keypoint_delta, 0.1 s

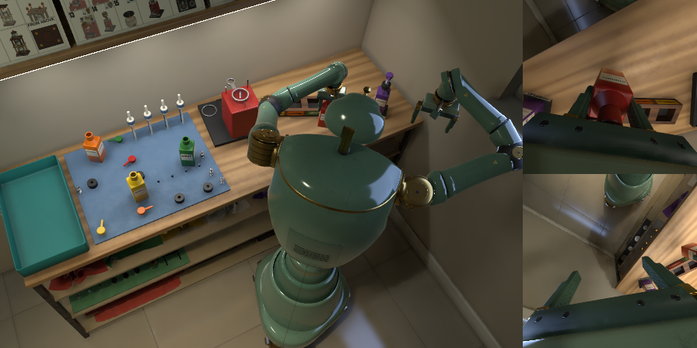R 645 1266 1064, 0 100 0, -94 0 33, 110. L 337 1488 1321, 0 100 0, -99 0 16, 56. Base. Camera 2451, 3 83 55, 100 -4 0

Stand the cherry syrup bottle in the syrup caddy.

R500500500 L500499500509501498489501501 B522479501
